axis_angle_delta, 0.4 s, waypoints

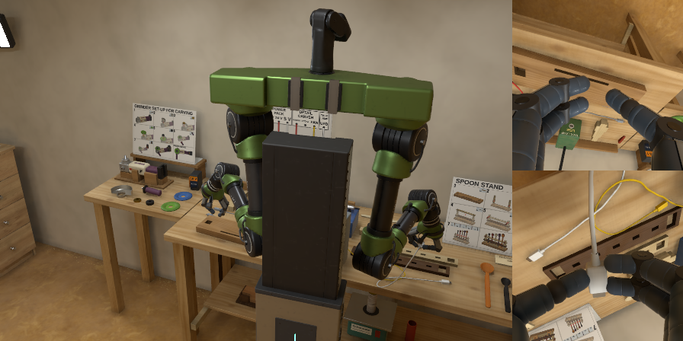R 381 -346 1039, 35 19 -92, 28 91 30, 12, tips 0 -15 127, 12 14 130, -12 14 130. L 326 449 1087, 31 3 -95, -9 100 0, 15, tips 0 17 145, 12 -16 146, -12 -16 146. Base. Camera -1201 -209 2030, 87 28 -42, 30 -95 0

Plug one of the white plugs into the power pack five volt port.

right position: 1.0 9.9 6.3; rotation: 0.03 -0.26 0.97 31.4; gripper: 0.0; thumb: 0.0 0.7 -0.4; index: 0.0 -0.8 -0.4; middle: 0.0 -0.7 -0.3
left gripper: 1.6; thumb: 0.0 0.0 0.0; index: 0.0 0.0 0.0; middle: 0.0 0.0 0.0
base: 0.0 0.0 0.0
